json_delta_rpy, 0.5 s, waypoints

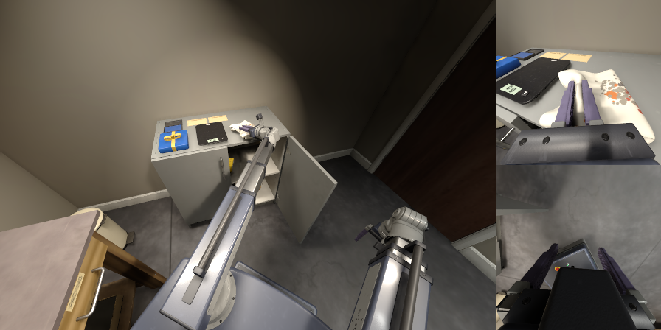R 466 -276 674, 0 0 -100, -53 -85 0, 80. L 768 466 849, 33 91 -26, 94 -34 0, 14. Camera 33 38 1377, 63 33 -70, 47 -88 0

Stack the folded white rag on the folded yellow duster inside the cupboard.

{"right": {"position": {"x": -0.1, "y": 0.0, "z": 0.4}}, "left": {"position": {"x": 32.6, "y": -36.6, "z": 102.6}, "rotation": {"roll": 23.7, "pitch": -8.2, "yaw": -1.6}, "grip": 0.10}}
